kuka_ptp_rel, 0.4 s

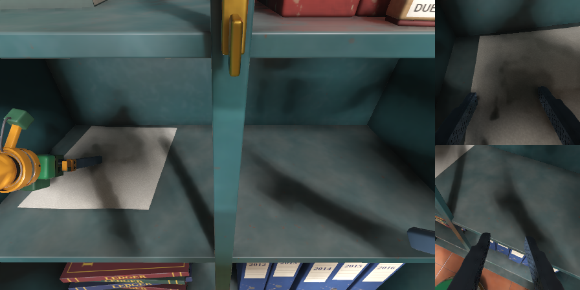R joints 150 84 -65 131 -51 106 45, 247 -210 166, 68 25 -69, 34 -94 -1, 44. L joints 106 77 -102 102 -113 44 33, 514 320 16, 81 -3 -59, -4 -100 -1, 80. Torso joints 568. Head 0 38. Camera 137 -1 350, 79 0 -61, 0 -100 0

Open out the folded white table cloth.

L: PTP_REL {A1 -0.63, A2 0.07, A3 0.19, A4 -5.07, A5 6.04, A6 -2.88, A7 -8.76}
L: GRIP(79.7)
